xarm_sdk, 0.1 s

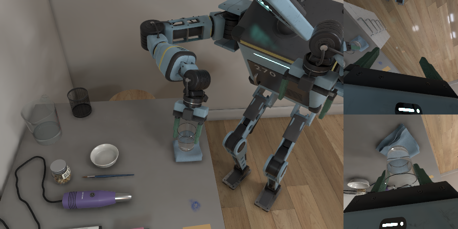R 548 -107 85, 42 15 -89, -34 94 0, 68. L 405 189 319, 0 0 -100, 0 100 0, 110. Camera 1143 350 917, -54 -48 -69, -66 75 0
right.set_servo_cartesian([547.6, -106.8, 85.5, 179.8, 26.8, -160.4])
right.set_gripper_position(522)
left.set_servo_cartesian([404.9, 188.6, 319.3, -180.0, 0.0, -180.0])
left.set_gripper_position(850)

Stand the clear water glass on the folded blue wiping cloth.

right.set_servo_cartesian([546.2, -106.6, 71.5, 179.8, 26.8, -160.3])
right.set_gripper_position(491)
left.set_servo_cartesian([404.9, 188.6, 319.0, -180.0, 0.0, -180.0])
